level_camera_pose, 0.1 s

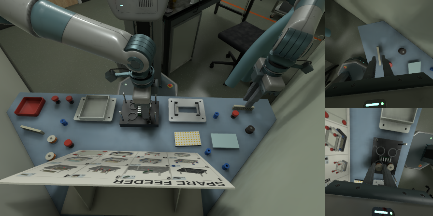R -49 513 331, 0 100 1, 2 -1 100, 27. L 357 519 389, 0 100 0, -6 0 -100, 22. Base. Camera 578, 2 83 56, 100 -2 0
R488628333500600501502499600027 L589630347500600500494500400022 B500500500

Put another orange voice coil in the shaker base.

R488629333500600500501500600000
